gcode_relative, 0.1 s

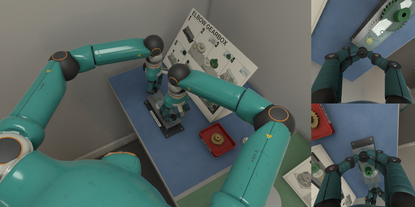R 465 -32 103, 0 1 -100, -60 80 1, 16, tips 0 -17 144, 12 16 146, -12 16 146. L 563 90 103, 0 1 -100, -100 0 0, 15, tips 0 16 144, 12 -18 146, -12 -15 145. Base. Camera -32 -160 895, 54 22 -81, 37 -93 -1

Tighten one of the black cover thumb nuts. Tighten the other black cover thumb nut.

T1 G91 G1 X0.0 Y0.0 Z0.0 A0.0 B0.0 C0.0 S1.4
T2 G91 G1 X0.3 Y-0.4 Z0.0 A0.0 B0.0 C0.0 S0.7
